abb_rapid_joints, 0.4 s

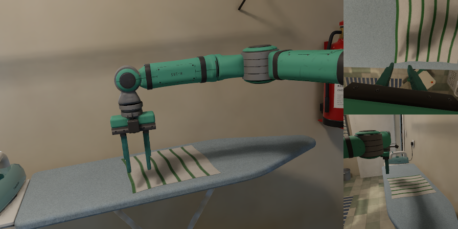R joints -57 90 -91 71 -89 89 -90, 51 715 962, -1 -1 -100, 62 -78 0, 50. Camera -664 150 1354, 83 50 -25, 49 -87 -9
MoveAbsJ [-57.5,90.0,-90.8,70.7,-89.3,89.3,-90.1], vmax, fine, tool0;
g_MoveTo 49.6;

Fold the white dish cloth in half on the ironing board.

MoveAbsJ [-59.8,88.2,-92.2,68.0,-90.9,87.2,-92.8], vmax, fine, tool0;
